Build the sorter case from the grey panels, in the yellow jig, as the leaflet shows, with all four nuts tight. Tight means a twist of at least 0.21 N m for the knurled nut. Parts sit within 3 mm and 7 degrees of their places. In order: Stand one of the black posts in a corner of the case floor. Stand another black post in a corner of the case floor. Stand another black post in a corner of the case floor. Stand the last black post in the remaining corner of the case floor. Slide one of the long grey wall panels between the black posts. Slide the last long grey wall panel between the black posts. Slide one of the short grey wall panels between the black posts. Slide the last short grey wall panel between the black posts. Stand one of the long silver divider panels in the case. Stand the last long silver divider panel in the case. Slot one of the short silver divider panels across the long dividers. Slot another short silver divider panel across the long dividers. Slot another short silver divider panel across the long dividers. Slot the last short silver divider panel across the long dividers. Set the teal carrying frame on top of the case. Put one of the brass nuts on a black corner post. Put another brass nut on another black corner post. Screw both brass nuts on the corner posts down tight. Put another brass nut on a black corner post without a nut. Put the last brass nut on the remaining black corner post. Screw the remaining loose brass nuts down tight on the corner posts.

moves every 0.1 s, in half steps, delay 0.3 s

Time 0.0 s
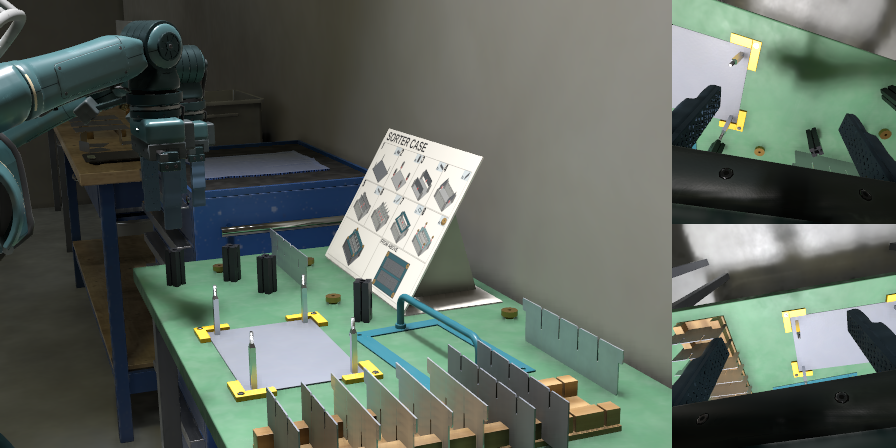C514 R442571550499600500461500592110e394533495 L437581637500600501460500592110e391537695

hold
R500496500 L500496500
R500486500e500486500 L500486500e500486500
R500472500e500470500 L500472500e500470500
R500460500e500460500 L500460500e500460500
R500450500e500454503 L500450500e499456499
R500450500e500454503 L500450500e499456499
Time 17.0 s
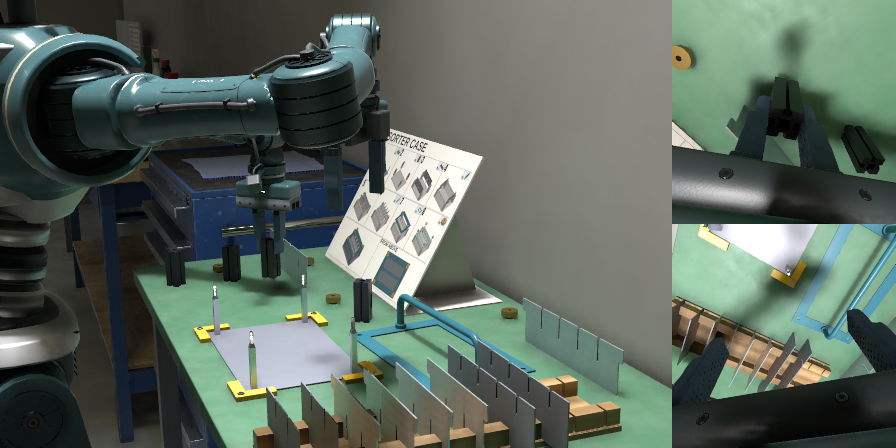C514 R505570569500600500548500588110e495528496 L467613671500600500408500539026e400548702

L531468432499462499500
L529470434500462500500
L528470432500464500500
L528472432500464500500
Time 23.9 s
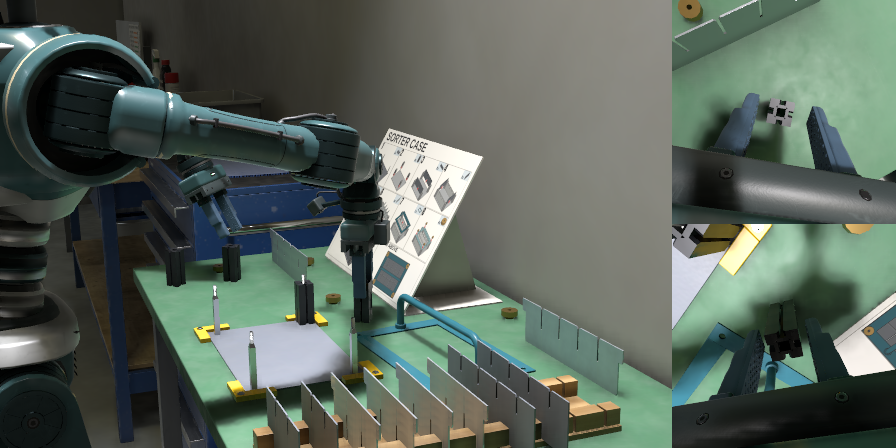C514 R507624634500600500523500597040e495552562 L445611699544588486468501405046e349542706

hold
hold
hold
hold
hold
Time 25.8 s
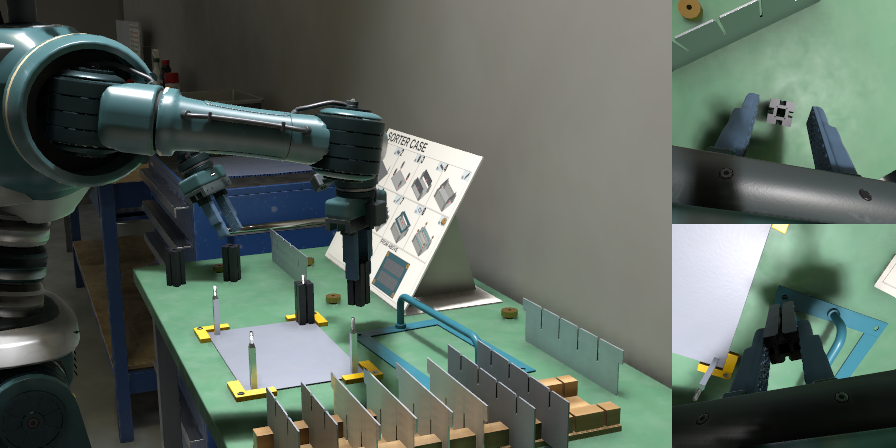C514 R505610612500600499557500582026e502545539 L445611699544588486468501405046e349542706

R491474424500536500500
R491474424500536503500
R494478425500536503500
R495484426499534501500
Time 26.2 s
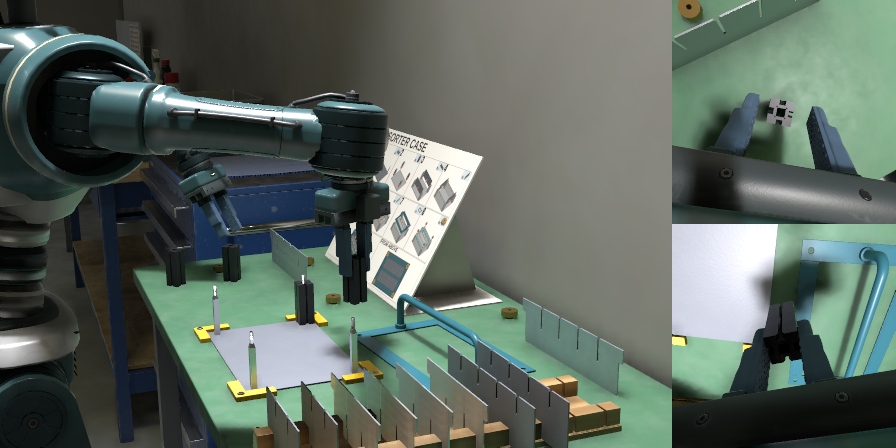C514 R503603595500600500577500563026e503541522 L445611699544588486468501405046e349542706

R499492439500528500500
R502500458500520500500
R501504477499512501500
hold
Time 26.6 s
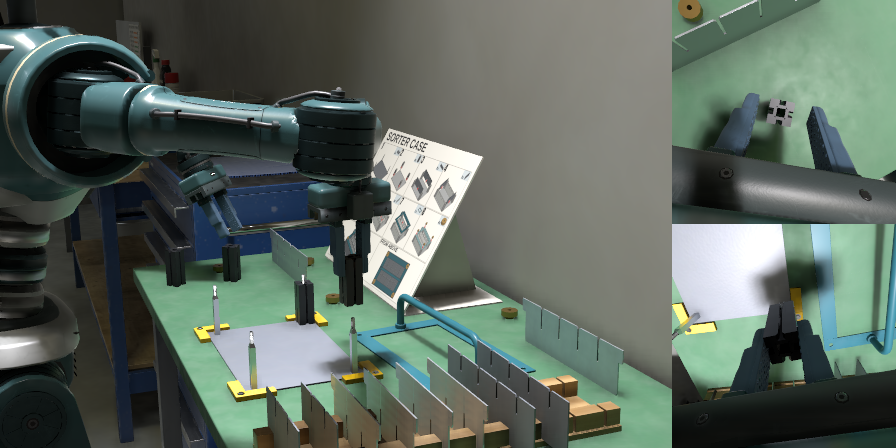C514 R502599579499600500591501541026e499539505 L445611699544588486468501405046e349542706

hold
hold
R501510501499498499500
R501522501
R501524501
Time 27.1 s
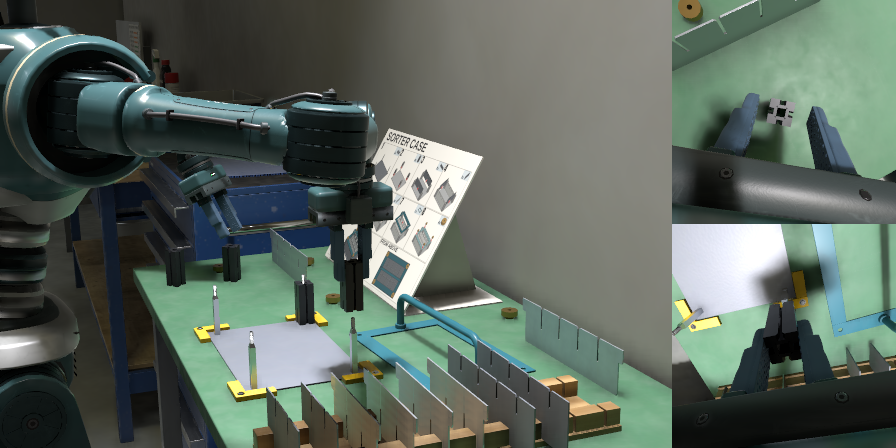C514 R502599575499600499594501534026e497539500 L445611699544588486468501405046e349542706

R500520500501500499500
R500524500
R500534500
R500540500
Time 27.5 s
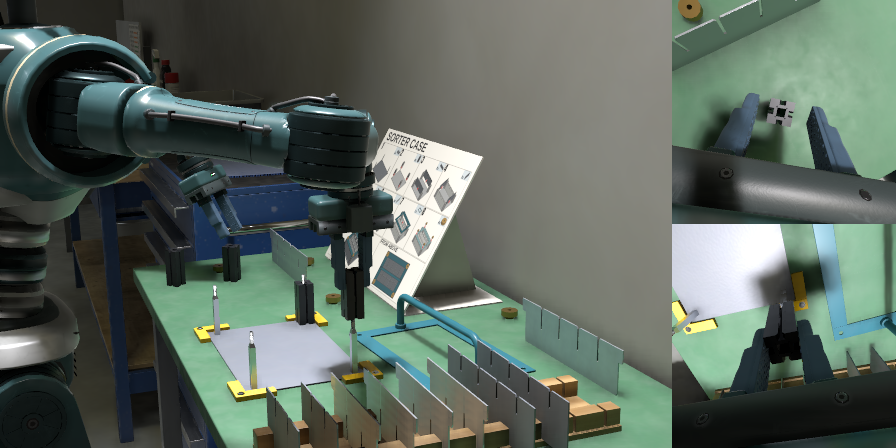C514 R503603575499600499594501535026e497540501 L445611699544588486468501405046e349542706

R500542500
R500540500
R500540500
R500540500e501508507
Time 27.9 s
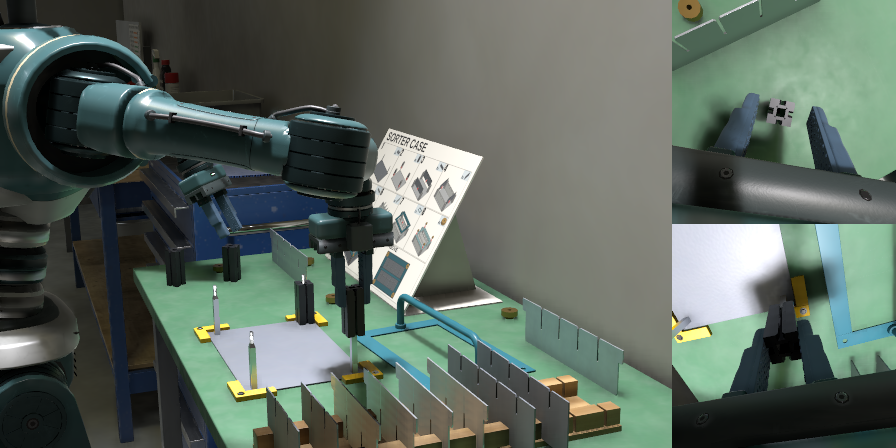C514 R503610575500600499594500535026e497543501 L445611699544588486468501405046e349542706

R500538500
R500528500
R500518500
R500510500
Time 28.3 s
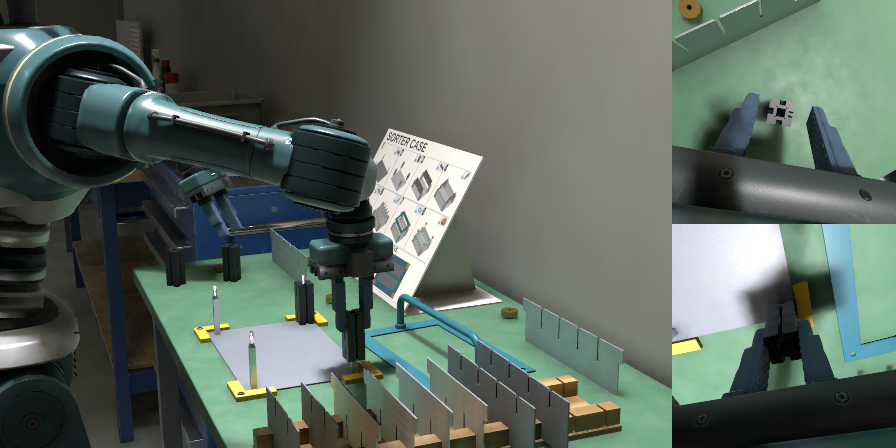C514 R502619575500600499594500535026e497546502 L445611699544588486468501405046e349542706

hold
hold
R500500500
hold
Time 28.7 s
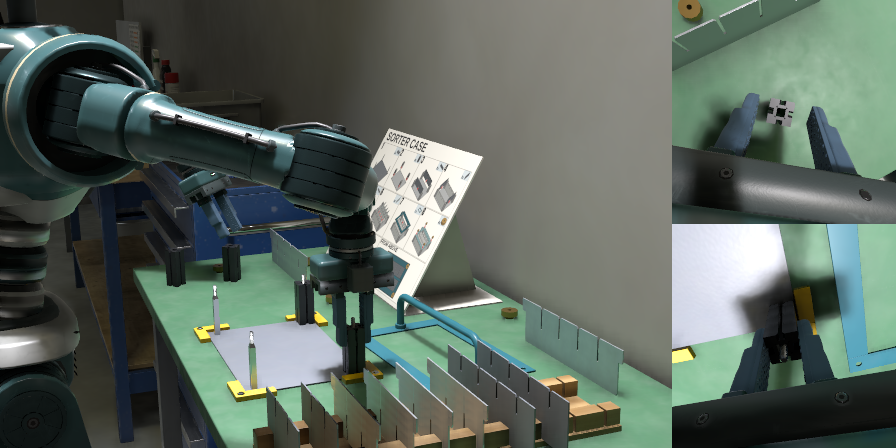C514 R502624575500600499594500535026e497548503 L445611699544588486468501405046e349542706

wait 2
R500500500500500500514 L501516499
L501532499
L500540500
R500494500 L499540501499500499494
R500464500 L500538500
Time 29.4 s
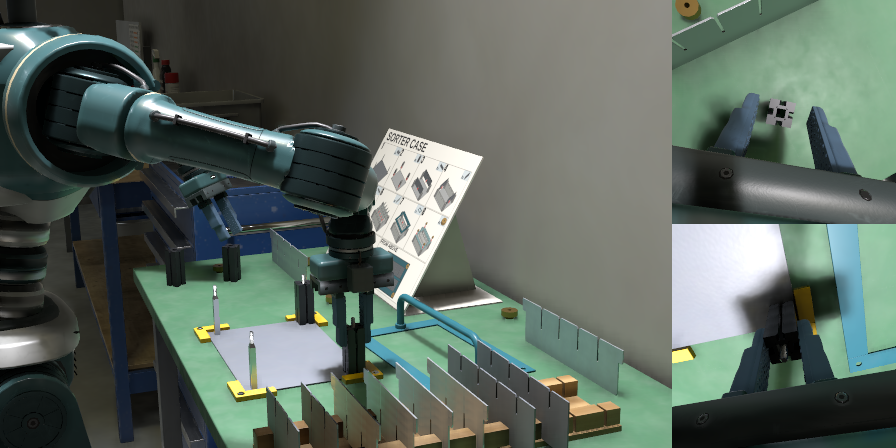C514 R502624575500600500594500535030e497548503 L446614698544588486468501405046e349543706

R503434497500500500492 L500532500500500500460
R515438484 L500518500
R533458468
R554478449
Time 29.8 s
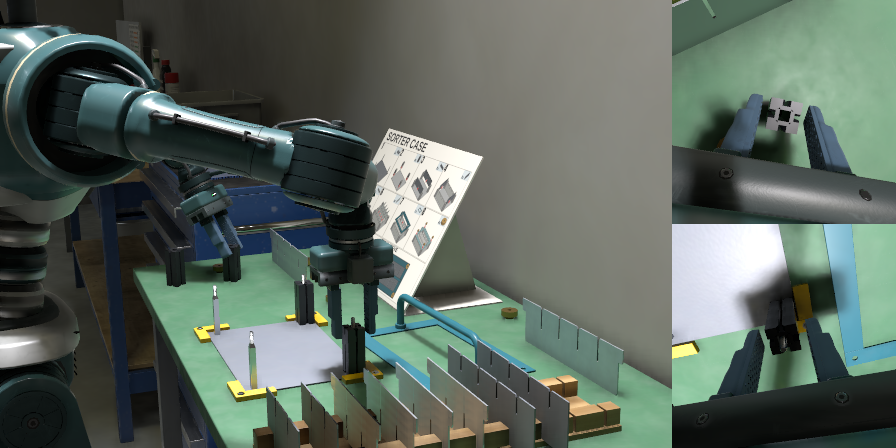C514 R503618575500600500594500535039e497546502 L446622699545588485468500405036e351546706

R571492436
R577498430
R577500430
R579500432
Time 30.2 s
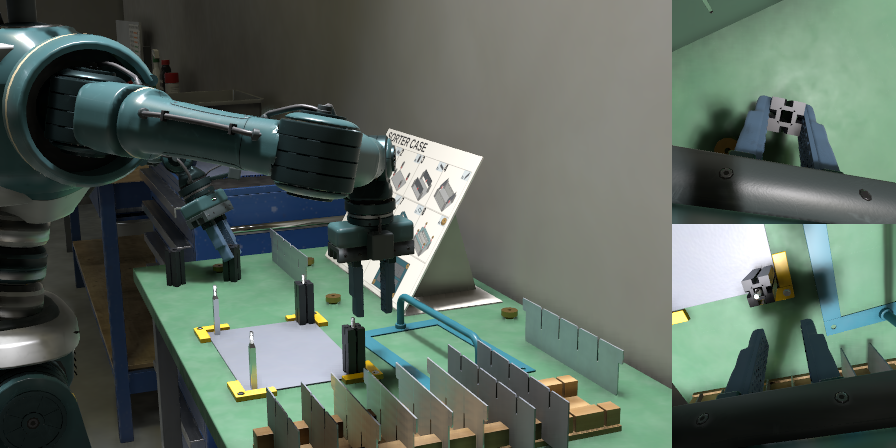C514 R509610568500600500594500535032e494542496 L446623699545588485468500405026e352546706

R579500432
R579502432
R579502432e499494499
R576502435e504492504
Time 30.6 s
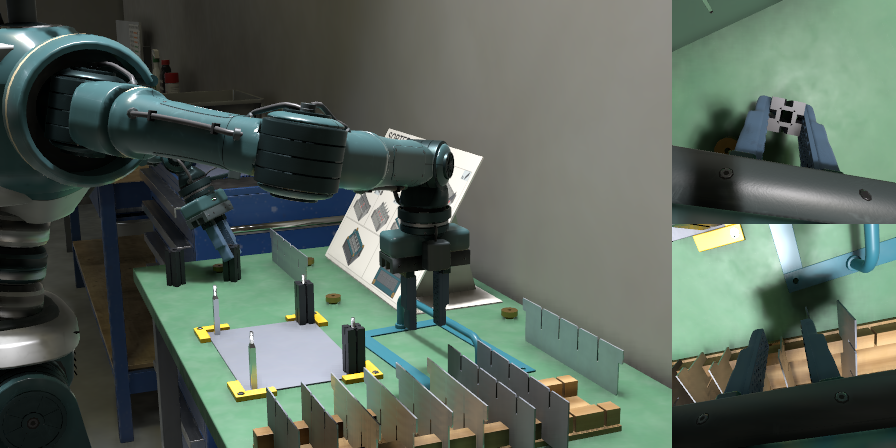C514 R529610551499600500594501535032e490540489 L446623699545588485468500405026e352546706

R574502436
R562500447
R546500461
R524500479
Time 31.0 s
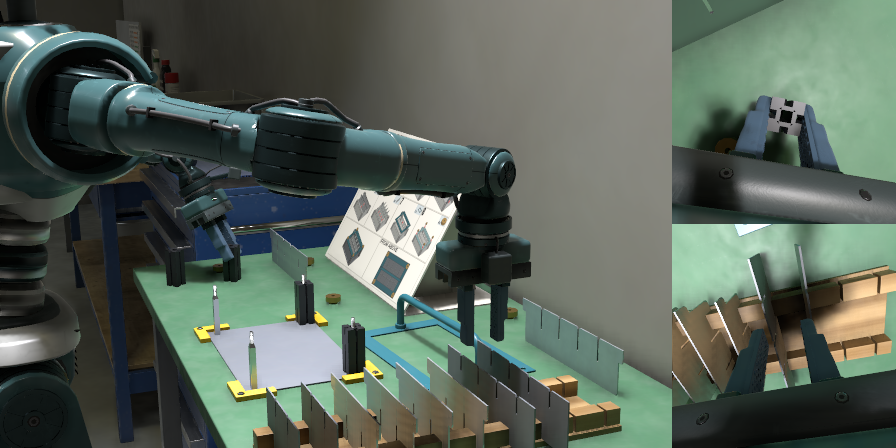C514 R546611536499600500594501535032e490539488 L446623699545588485468500405026e352546706

hold
R500500500
hold
L500498500
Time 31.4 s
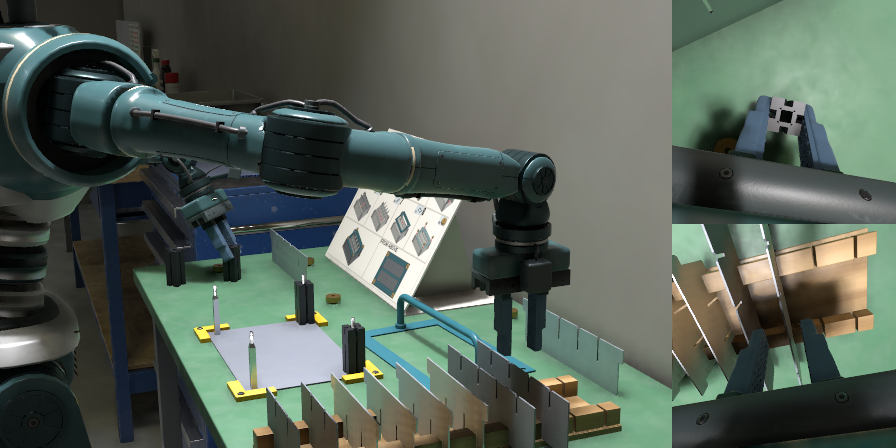C514 R554611529499600500594501535032e492540490 L446623699545588485468500405026e352546706

L500486500
L502470496
L504464475501504501500
L510464448501510501500
L514472423500516503500
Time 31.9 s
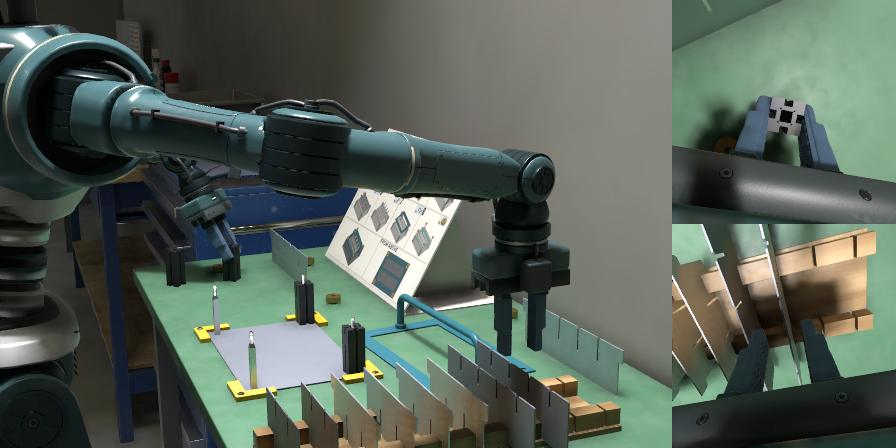C514 R554611530500600499594501535032e492540490 L446622699545588485468500405026e352546706

L516480405501518504500
L518486398503520503500
L520488396500520503500
L518488398499520501500
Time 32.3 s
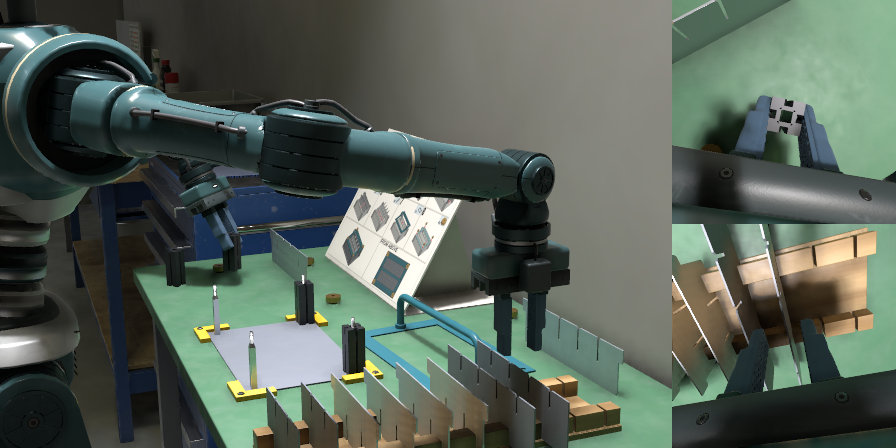C514 R554611530500600499594501535032e492540490 L447615688542589483461500408026e353545706

L517486396500520503500e564518502
L517484396500520503500e571520498
L518482398499520501500e574524493
L517482396499520501500
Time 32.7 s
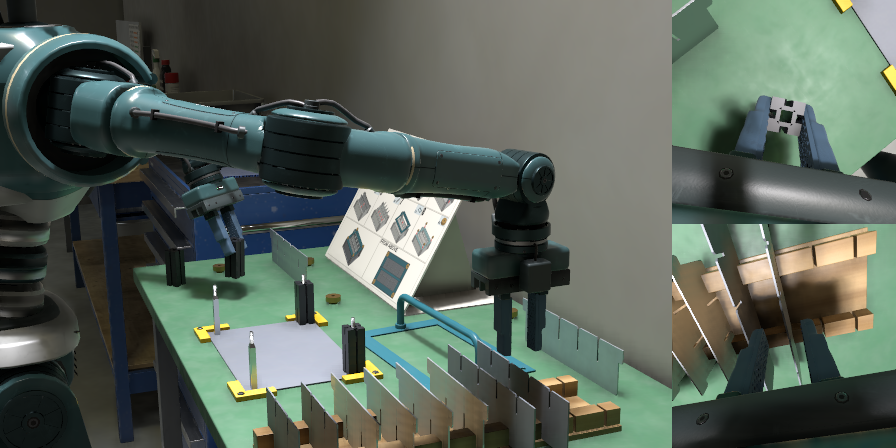C514 R554611530500600499594501535032e492540490 L452612666538590477448500415026e363551707

L517482396500520500500
L517482396500520500500
L518484398500520500500
L518484398500520500500
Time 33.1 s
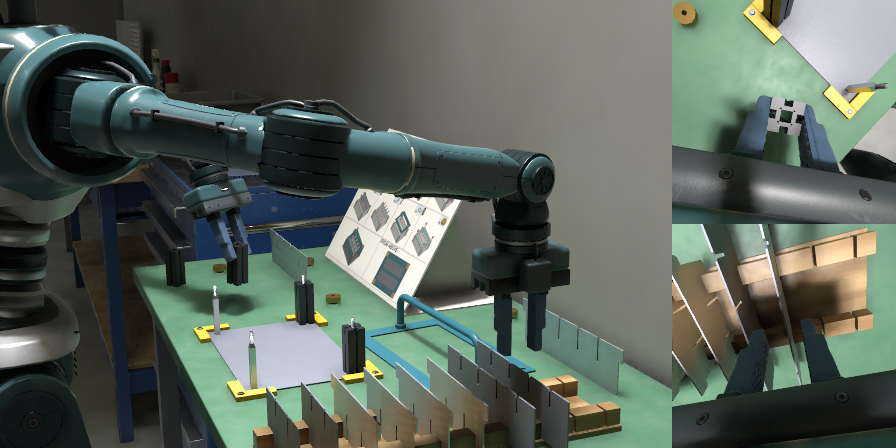C514 R554611530500600499594501535032e492540490 L455609643532590472436499423026e379556705

L517484396499520499500
L516484395497520500500e589508447
L514486396497518500500
L514484396499518499500
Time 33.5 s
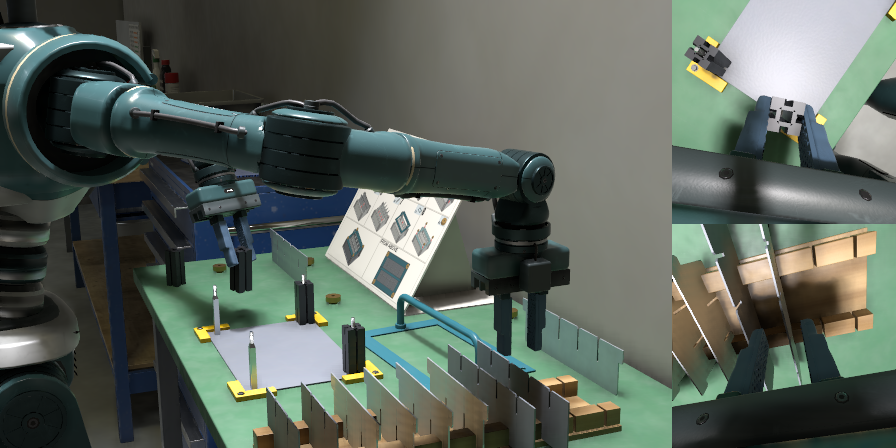C514 R554611530500600499594501535032e492540490 L459605621528591468425500434026e399561698

L514484396497520497500
L514482396497520497500
L513484397497518497500
L514486396497520497500
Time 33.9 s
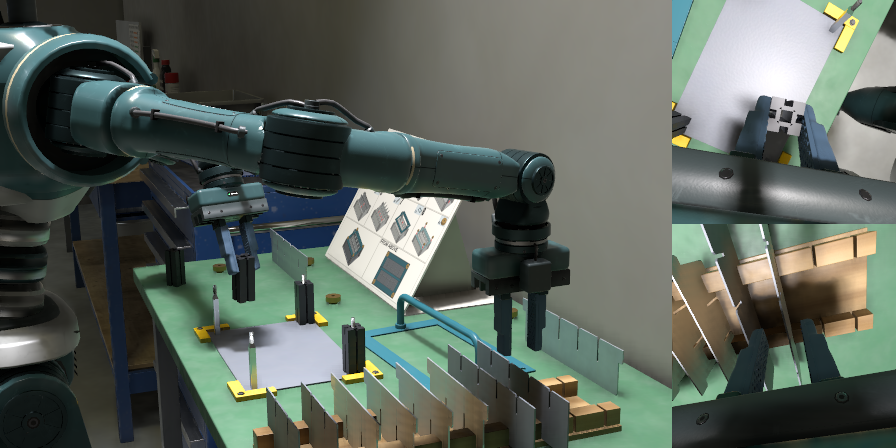C514 R554611530500600499594501535032e492540490 L463602598523590464416499446026e418563685

L517490402496518498500
L516494422496514498500
L511498447497510497500
L506500473497506497500
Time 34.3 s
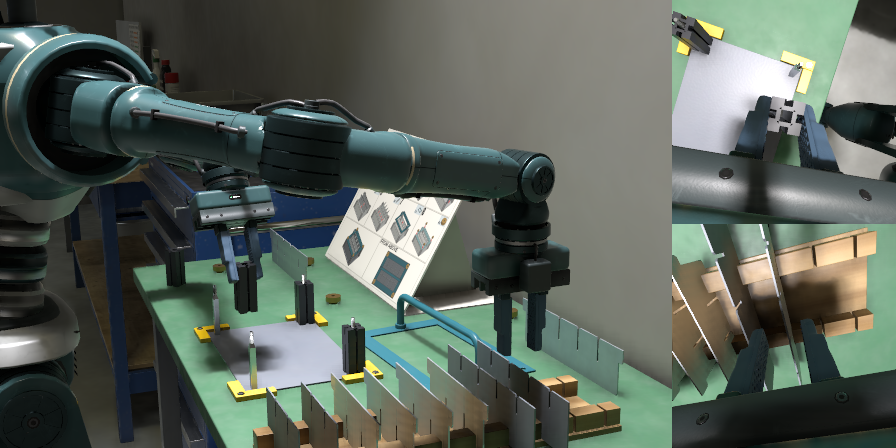C514 R554611530500600499594501535032e492540490 L466599575519589459409500459026e433563667

L503500492
hold
hold
L499512501
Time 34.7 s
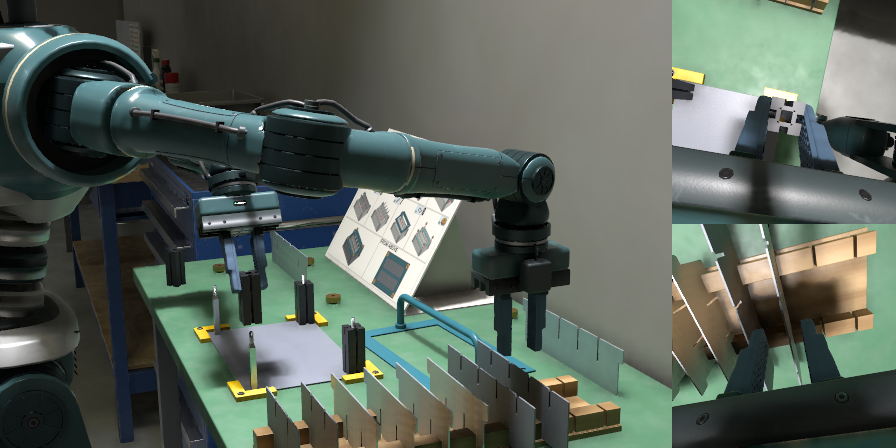C514 R554611529500600499594501535032e492540490 L468599562516588456406501467026e438563657

L499522501501500501500
L500522500
L500520500
L500526500
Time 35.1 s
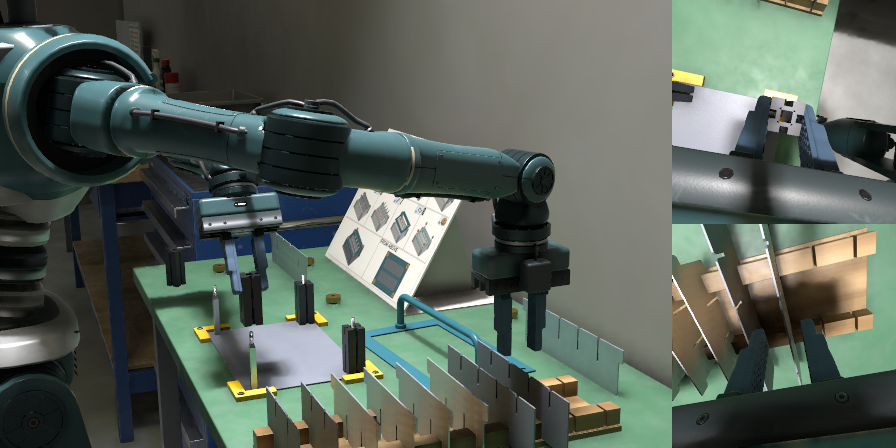C514 R554611530500600499594501535032e492540490 L468600562516588456406501467026e437563657

L500534500
L500540500
L499542501
L500542500
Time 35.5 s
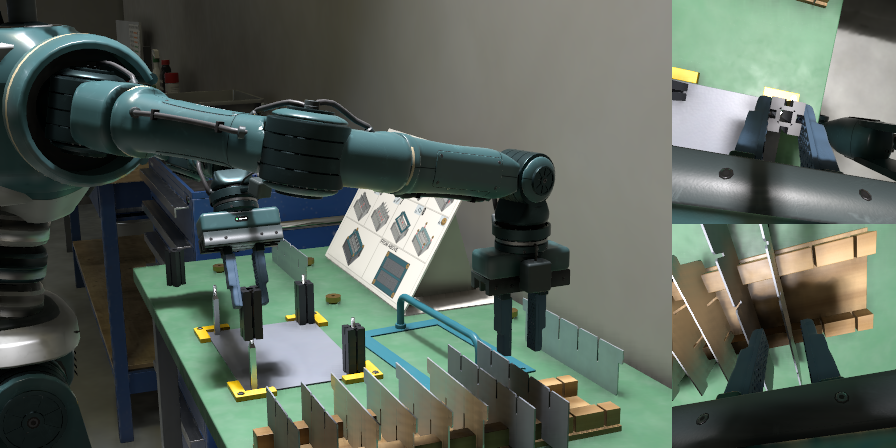C514 R554611530500600499594501535032e492540490 L468605562516589456406500467026e436565657

L500542500
L500540500
L501538501
L501530501
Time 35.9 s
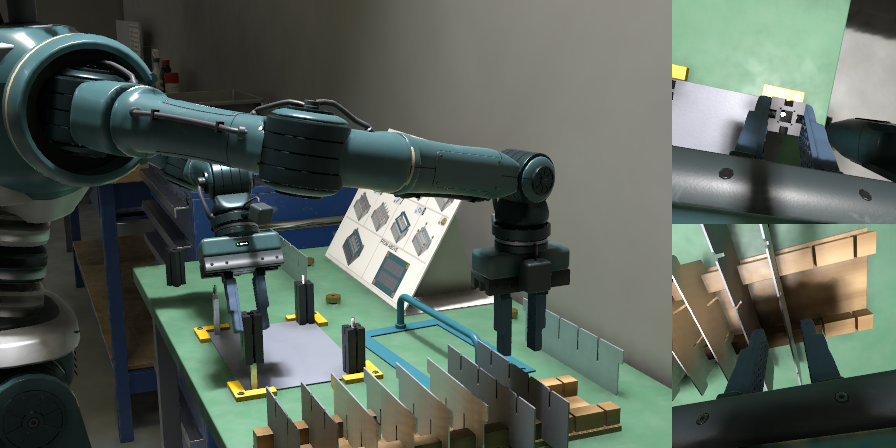C514 R554611530500600499594501535032e492540490 L468613562516588456406500467026e434570656

L500520503
hold
L500502500
hold
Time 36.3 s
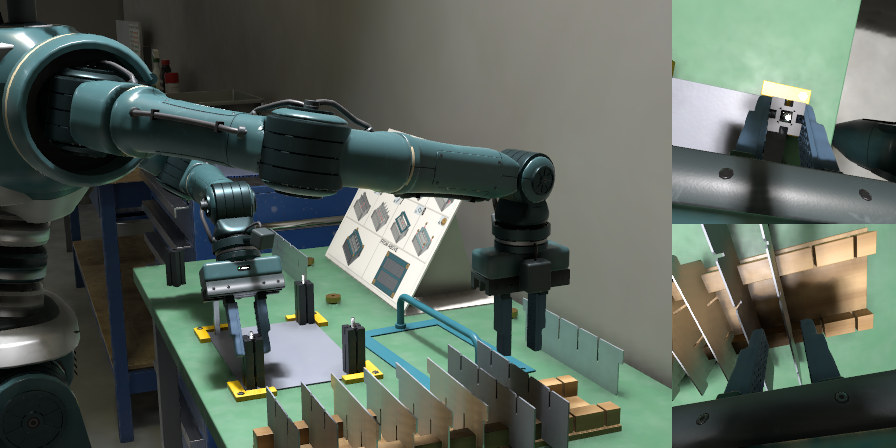C514 R554611530500600499594501535032e492540490 L468622562515588456406500467026e432573656

hold
L500500500500500500500
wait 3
L500500500500500500514
hold
hold
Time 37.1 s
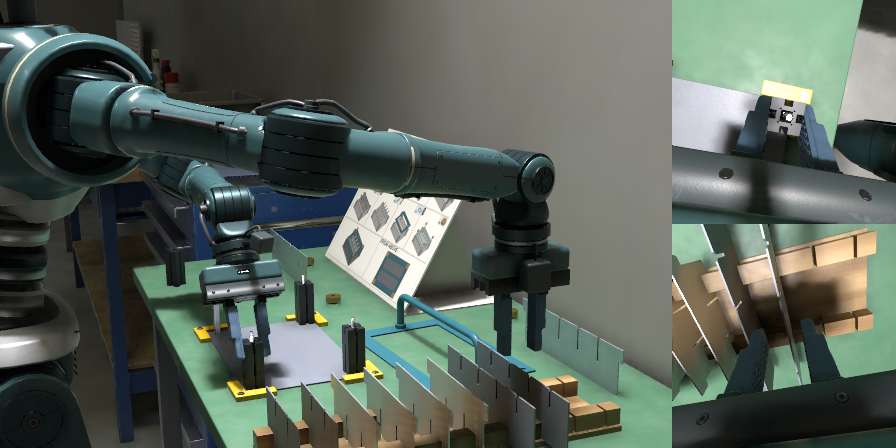C514 R554611530500600499594501535032e492540490 L468623562516588456406500467026e432573656

hold
L500486500
L500450500
L497430508501498501506
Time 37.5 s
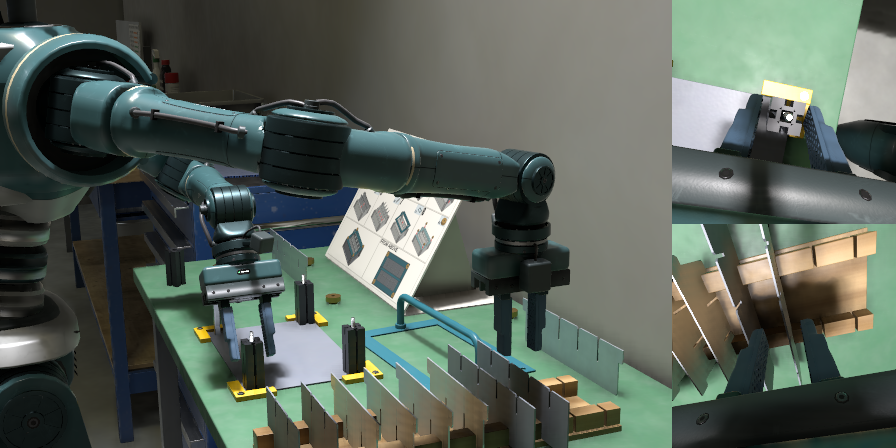C514 R554611530500600499594501535032e492540490 L468623562516588456406500467040e432573656

L488442532503496503500
L479466557505492506500
L469484582508488509500
L464494594507486510500
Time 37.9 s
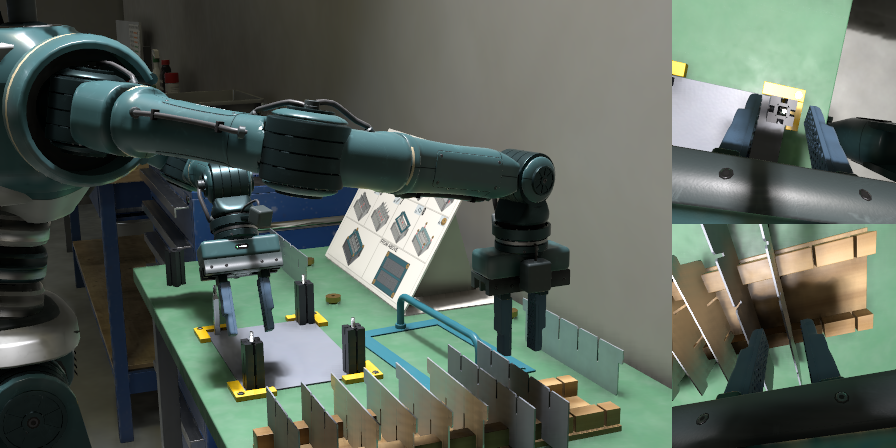C514 R554611529500600499594501535032e492540490 L468612563516589457406500466045e434570657

L462498599507486510500
L461500600509486510500
L461502603509486510500
L461502600509486510500
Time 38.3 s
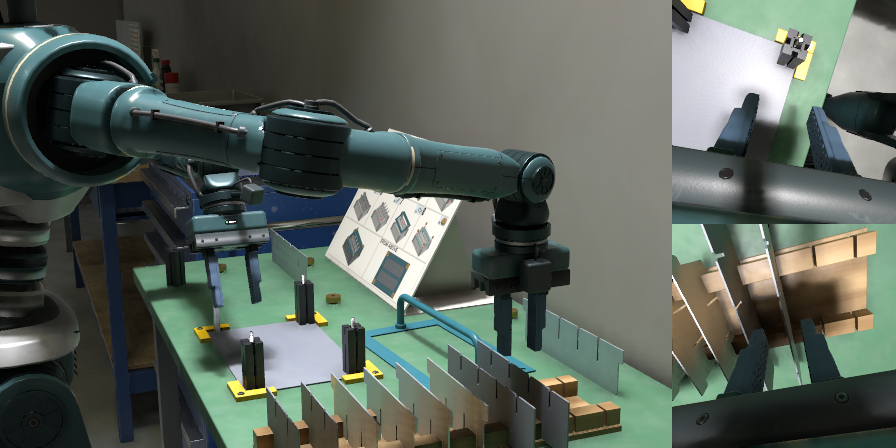C514 R554611530500600499594501535032e492540490 L461609582514591462410496457046e429566670

L462502601509486510500
L464502600508486509500
L464502600510486508500
L461500600511486509500
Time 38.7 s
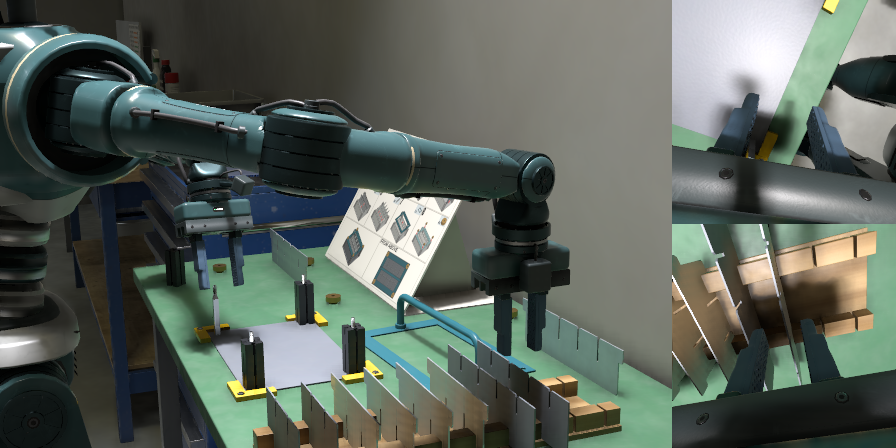C514 R554611530500600499594501535032e492540490 L453609601512594469415493448046e416563686

L461500600511486509500
L461502600510484508500
L464502600510484508500
L464502600510486508500e412464528
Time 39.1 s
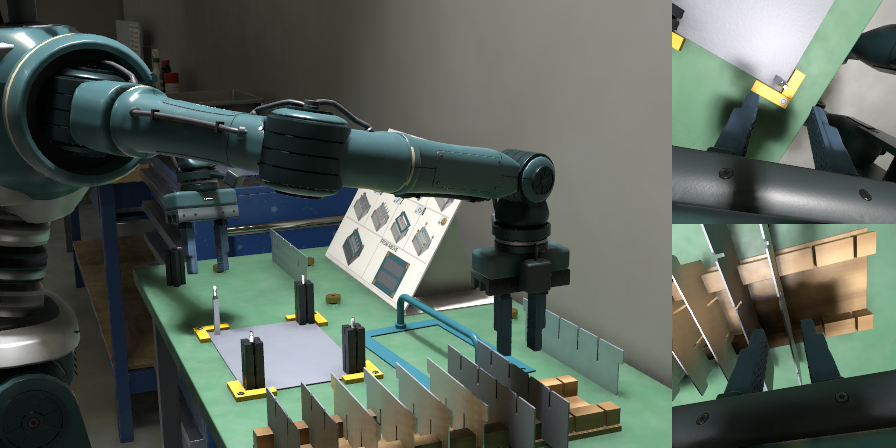C514 R554611530500600499594501535032e492540490 L444609626508597477422492438046e400558699

L464502600508486506500e413462519
L462504599510484505500e414464512
L461504600511484506500
L464504600511484506500
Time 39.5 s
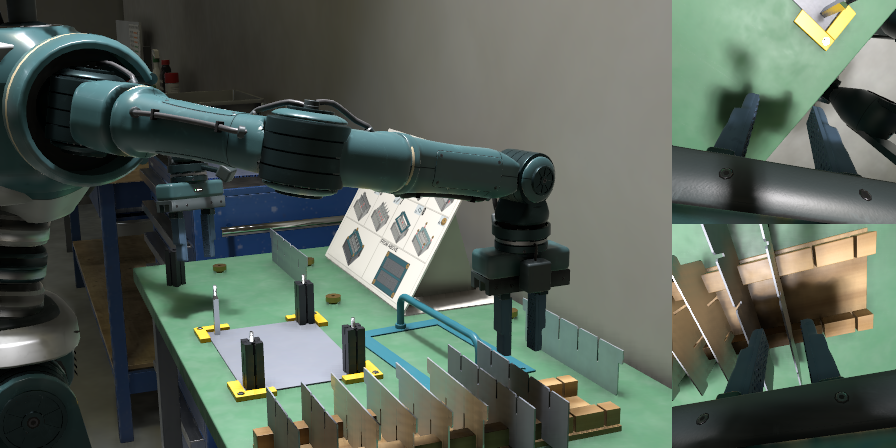C514 R554611530500600499594501535032e492540490 L436609645506598483429492430046e380551706

L464506600510484505500
L464506600510486505500
L462506599510486505500
L464506589510486505500
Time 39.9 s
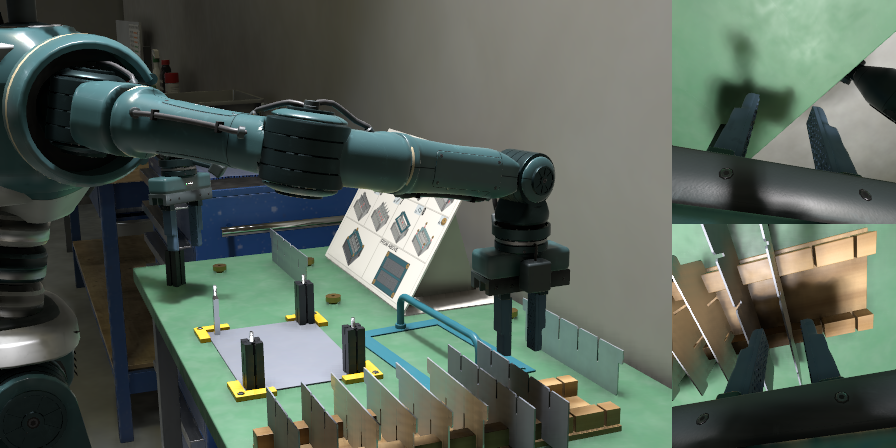C514 R554611530500600499594501535032e492540490 L427610669503600492440495420046e362544708

L474506569508488503500
L483504547505492503500
L492502521
hold
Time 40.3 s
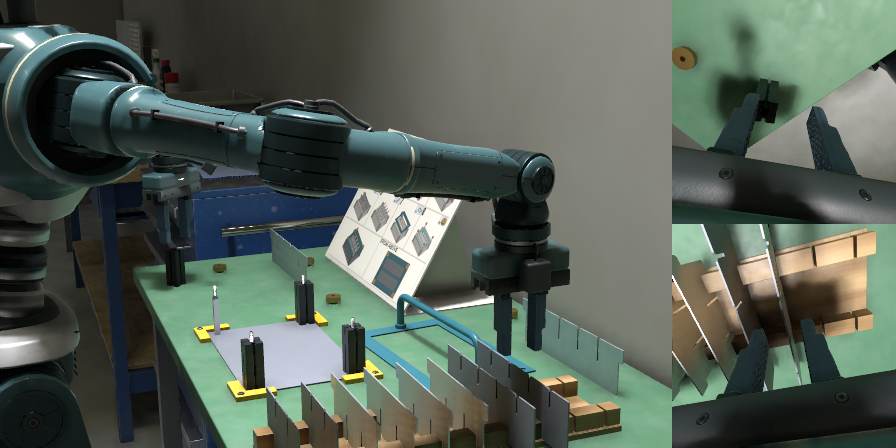C514 R554611530500600499594501535032e492540490 L419611689501600499449499414046e349540706

hold
L500516500
L500532500
L501540499
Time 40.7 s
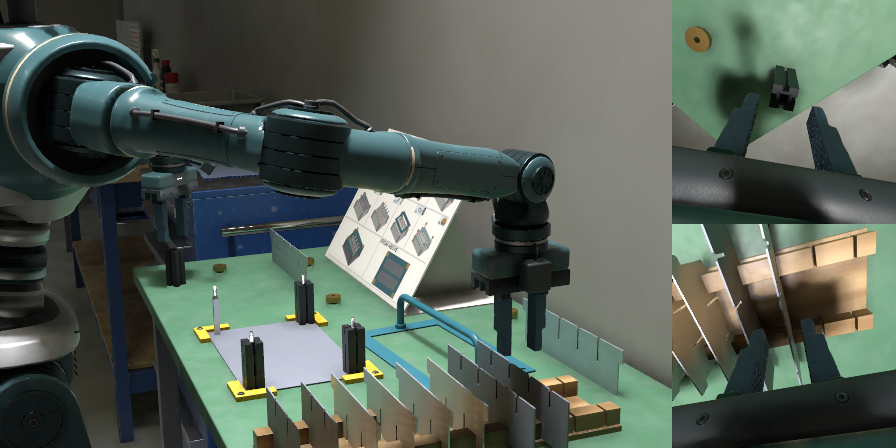C514 R554611530500600499594501535032e492540490 L418612693500600500451500413046e346539705

L501540499501500499494
L501536501
L500530500
L500518500
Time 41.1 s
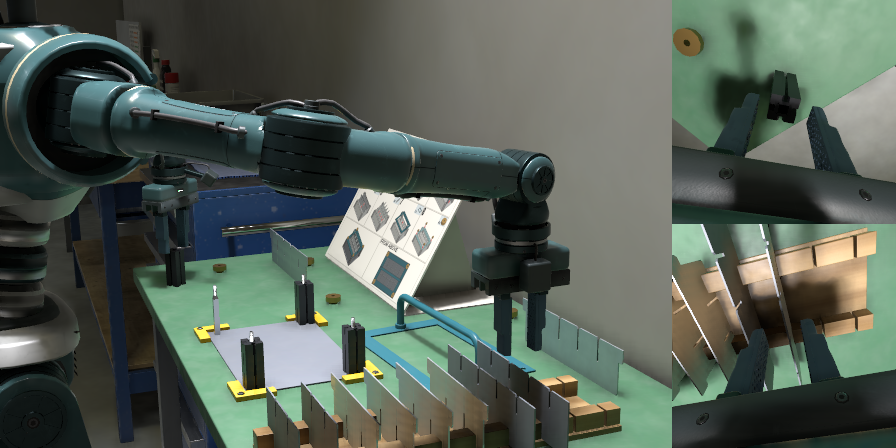C514 R554611530500600499594501535032e492540490 L418618693500600500451500413046e348540706

hold
L500500500
L500500500500500500460
hold
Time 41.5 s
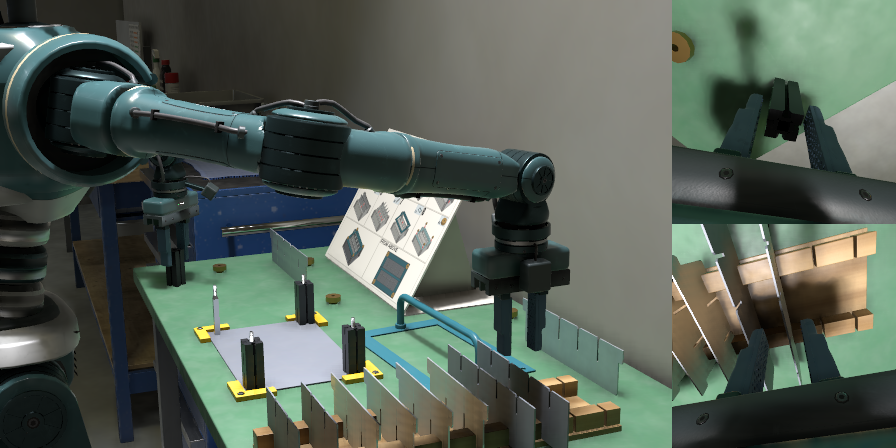C514 R554611530500600499594501535032e492540490 L418624693500600501451501413040e349542706

hold
hold
hold
hold
hold
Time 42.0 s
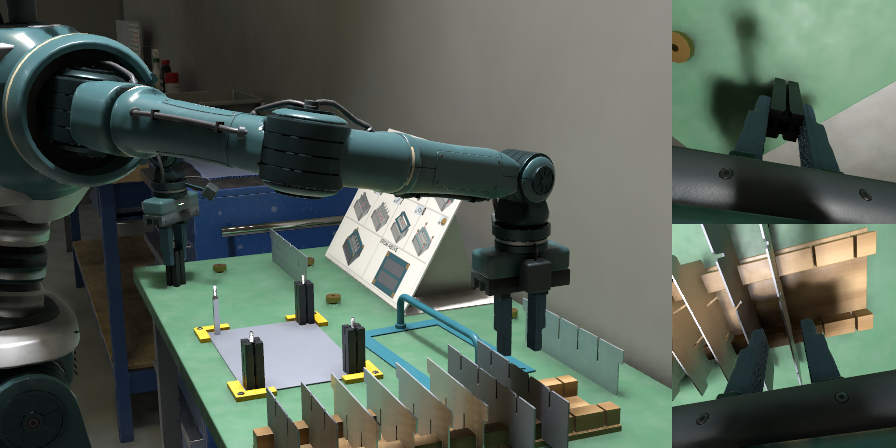C514 R554611530500600499594501535032e492540490 L418624693500600501451501413026e349542706

hold
L500484500
L502468496
L510460475500506500500
L518458451499514501500
L531464429500520500500
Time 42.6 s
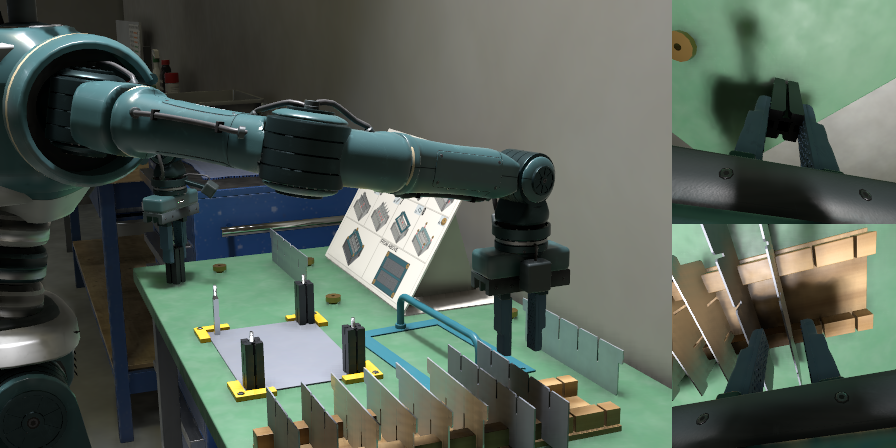C514 R554611530500600499594501535032e492540490 L418621693500600501451501413026e349542706

L537472413500526500500e562514512
L538476407500526500500e579514510
L538474404500526500500
L538472404499526501500
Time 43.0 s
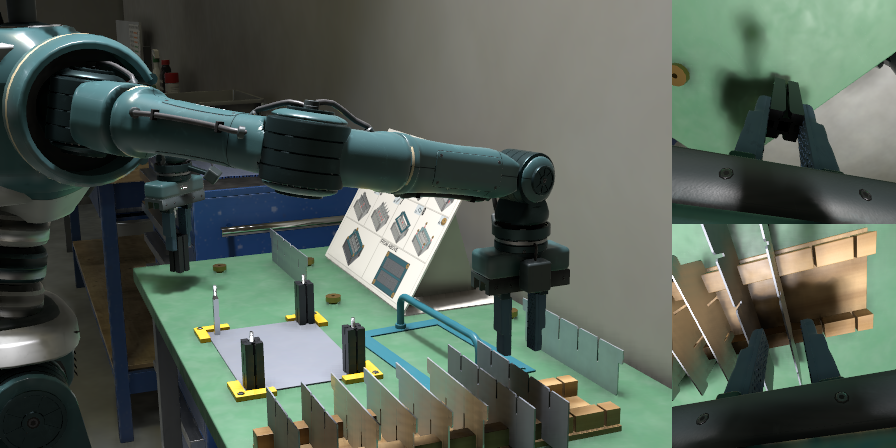C514 R554611530500600499594501535032e492540490 L423613681500600501441501419026e353542707

L539472406499526501500
L541474404500526500500
L538474404500526500500
L538474404499526499500
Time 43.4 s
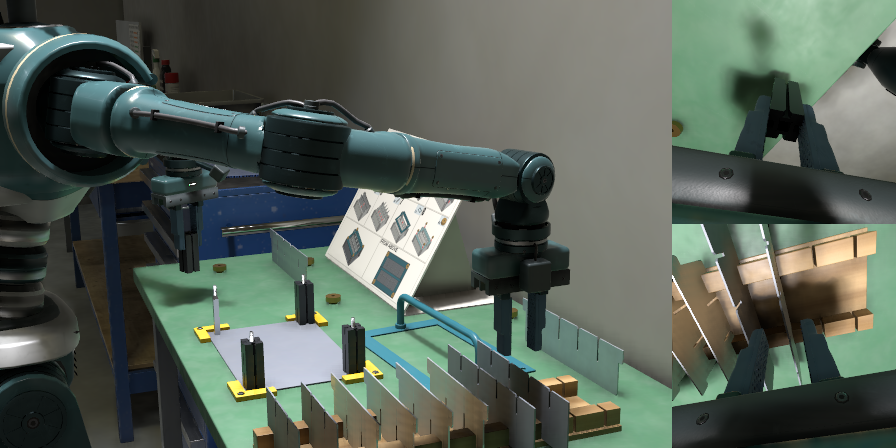C514 R554611530500600499594501535032e492540490 L431608661500600501426500433026e371546708

L539474406499526499500
L539478406499526501500
L536480408500524500500
L527488422500520500500
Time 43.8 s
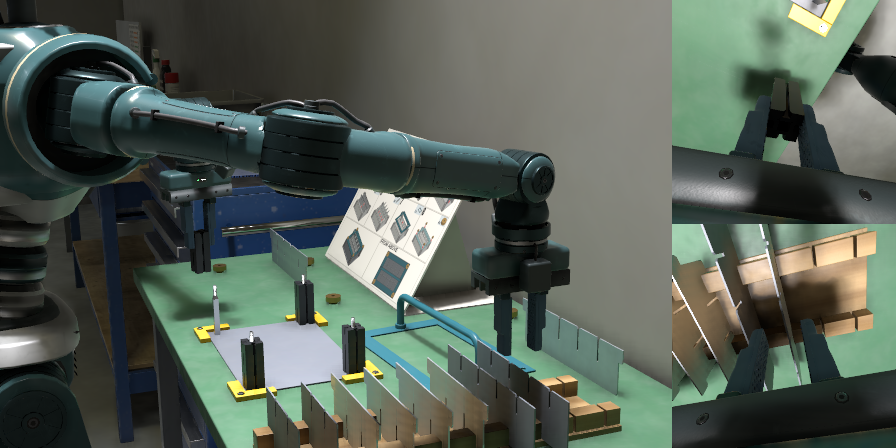C514 R554611530500600499594501535032e492540490 L440602640500600501414501449026e396550703

L519496443499516499500
L511498471
L503498492
L500500500500500500500
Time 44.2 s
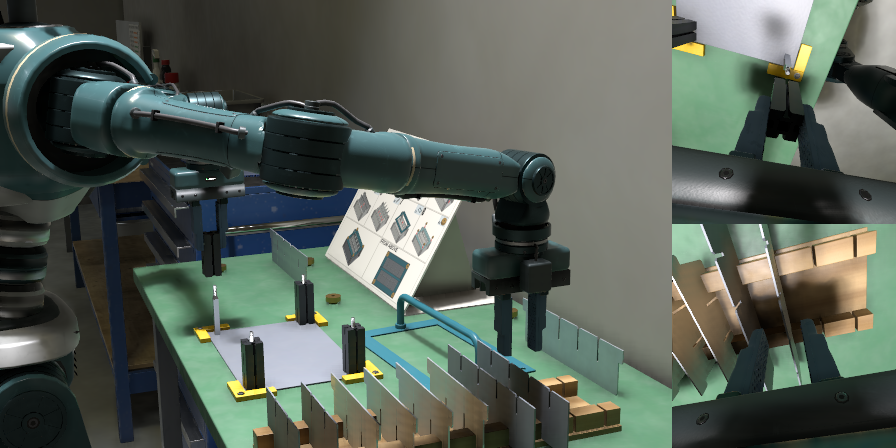C514 R554611529500600499594501535032e492540490 L447599622500600501407500464026e417551691

hold
L500502500
L499510501
L499520501
L500524500
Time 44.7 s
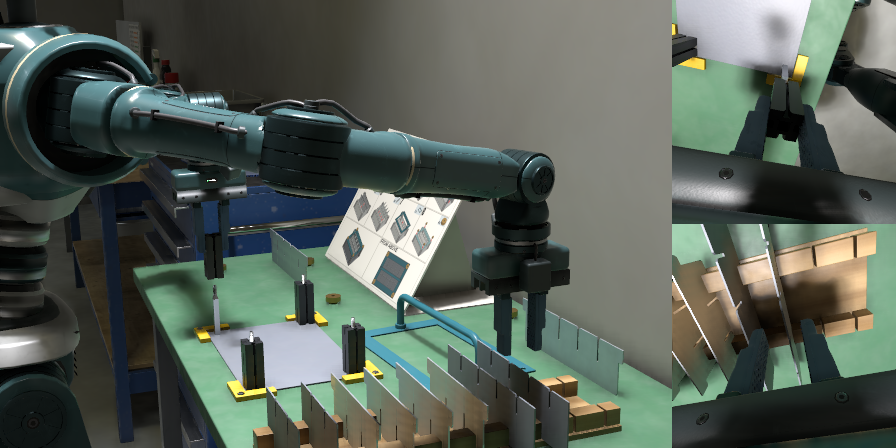C514 R554611530500600499594501535032e492540490 L448599619501600501406501466026e420551688

L500522500
L500526500
L500532500
L500540500
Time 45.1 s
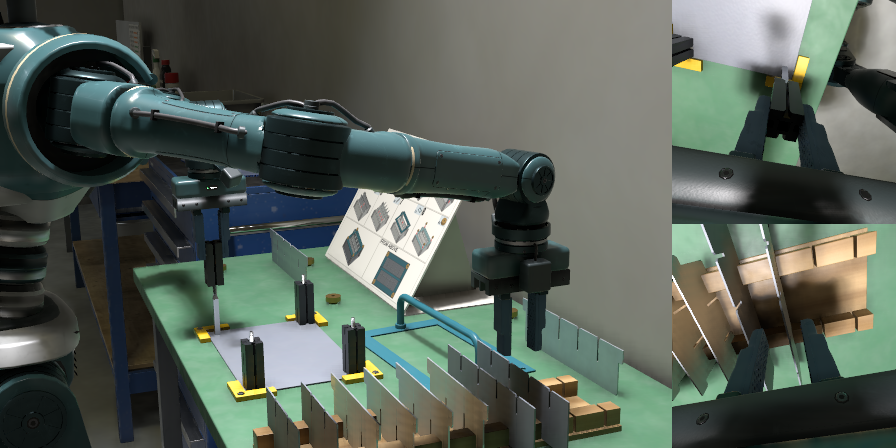C514 R554611530500600499594501535032e492540490 L448602619500600501406501466026e420553688

L500542500
L500542500
L500540500
L500540500
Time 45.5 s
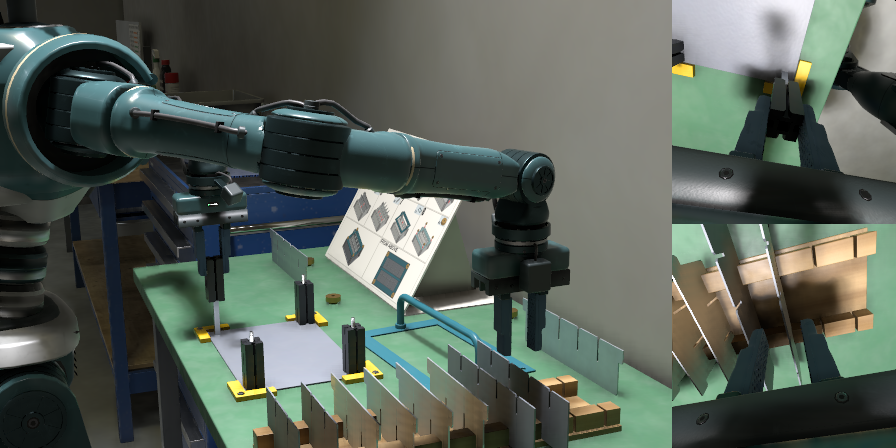C514 R554611530500600499594501535032e492540490 L448609619500600501406501466026e419557688

L500538500
L500530500
L500520500
hold
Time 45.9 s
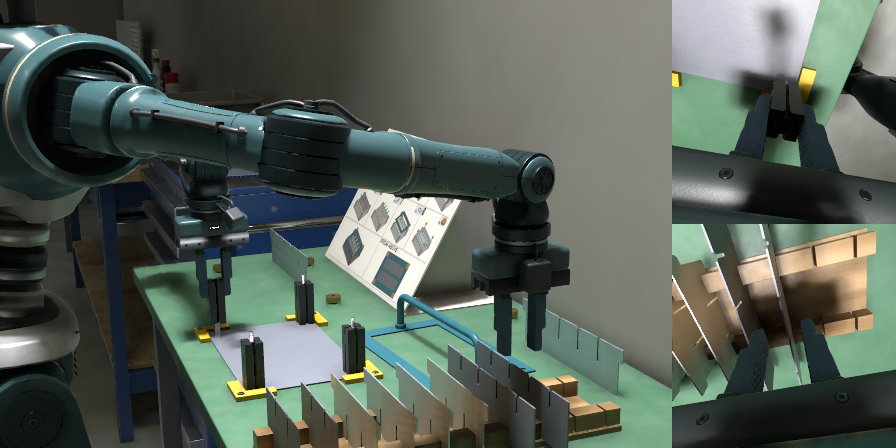C514 R554611530500600499594501535032e492540490 L448619619500600501406501466026e417561687

hold
L500502500
hold
L500500500
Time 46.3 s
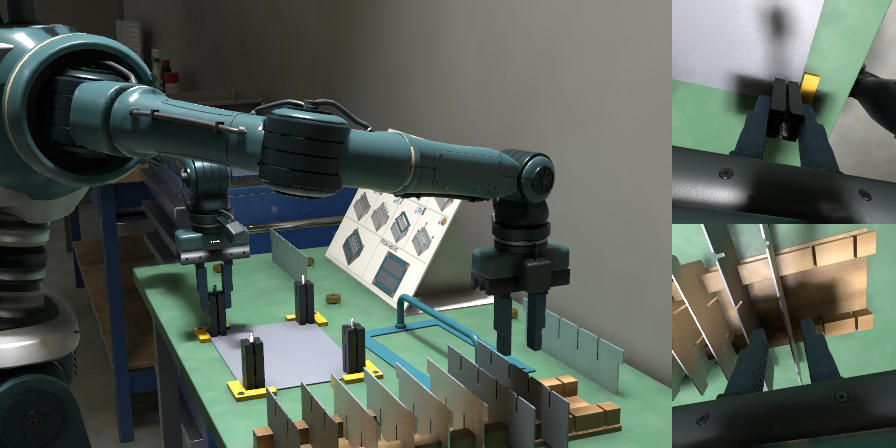C514 R554611530500600499594501535032e492540490 L448623619500600501406501467026e416563687

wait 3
R500524500 L500500500500500500514
R501546501500500500484
R501554501
R500548500500500500469 L500494500
R500528500 L500464500
L497434503
